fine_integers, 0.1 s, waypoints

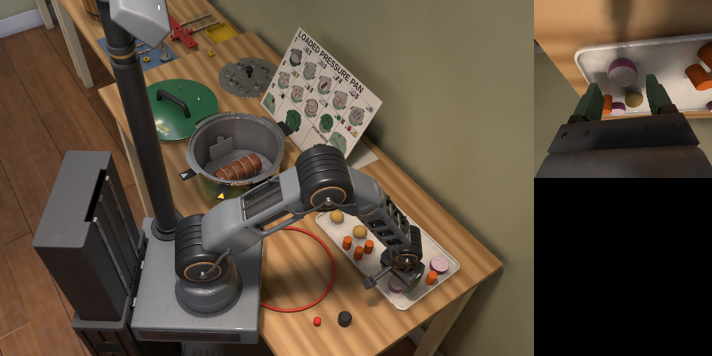R 535 90 56, 13 12 -98, -68 73 0, 66. Base. Camera 219 -582 1254, -2 64 -77, 100 3 0
53502,9033,5564,-10871,27701,912,6625,0,0,0

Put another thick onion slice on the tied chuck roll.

53539,9040,2352,-10879,27714,918,6625,8,2,1
